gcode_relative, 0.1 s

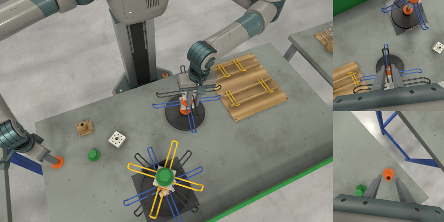R 559 -603 76, 0 0 -100, -78 -62 0, 52. L 618 13 197, 6 -2 -100, -25 -97 0, 21. Base. Camera 975 -267 944, -43 20 -88, 40 92 1

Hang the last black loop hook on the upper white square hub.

T2 G91 G1 X1.0 Y0.2 Z-2.3 A0.0 B0.0 C0.0 S0.0
